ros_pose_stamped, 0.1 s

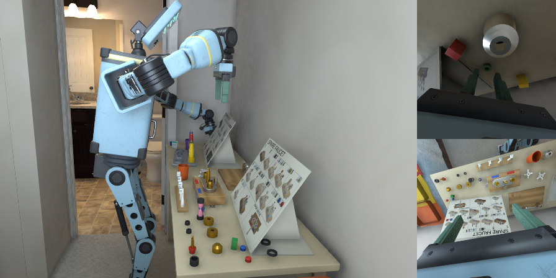R 337 -428 1232, 0 0 -100, 0 100 0, 110. L 511 515 833, 25 -32 -91, 79 62 0, 34. Base. Camera 119 -1464 1317, 16 96 -22, 99 -16 4
right_pose: {position: {x: 0.3369, y: -0.4282, z: 1.2317}, orientation: {x: 0.000, y: 1.000, z: 0.001, w: 0.000}}
right_gripper: {position: 0.1100}
left_pose: {position: {x: 0.5111, y: 0.5155, z: 0.8332}, orientation: {x: 0.427, y: 0.880, z: -0.090, w: 0.188}}
left_gripper: {position: 0.0339}
base: {forward: 0.0000, left: 0.0000, turn_left: 0.000}

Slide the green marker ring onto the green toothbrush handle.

right_pose: {position: {x: 0.3366, y: -0.4284, z: 1.2320}, orientation: {x: 0.000, y: 1.000, z: 0.001, w: 0.000}}
left_pose: {position: {x: 0.5091, y: 0.5155, z: 0.8182}, orientation: {x: 0.431, y: 0.878, z: -0.091, w: 0.188}}
base: {forward: 0.0000, left: -0.0001, turn_left: 0.000}
